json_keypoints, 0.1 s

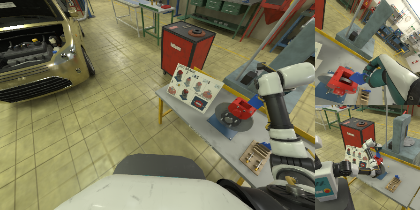R 459 -539 1140, 5 -9 -100, 58 -81 10, 0, tips 15 39 124, 23 54 125, 6 54 125, -10 43 56, -22 42 51. Base. Camera 65 -2 1553, 59 3 -81, 5 -100 0
{"arm": {"points": [453.4, -528.7, 1259.9, 453.5, -530.9, 1139.5, 465.0, -547.1, 1141.5], "thumb": [15.0, 38.7, 123.5], "index": [22.8, 53.5, 125.5], "middle": [6.1, 53.5, 125.4], "ring": [-10.4, 42.7, 56.2], "little": [-21.8, 41.8, 51.0]}, "base": [0.0, 0.0, 0.000]}

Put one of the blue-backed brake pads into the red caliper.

{"arm": {"points": [462.7, -507.8, 1250.0, 464.7, -507.6, 1129.6, 477.6, -522.8, 1131.5], "thumb": [17.0, 54.9, 117.8], "index": [21.8, 44.4, 122.2], "middle": [5.5, 45.3, 121.1], "ring": [-10.7, 43.0, 56.1], "little": [-21.4, 41.8, 50.9]}, "base": [0.1, -0.1, 0.000]}
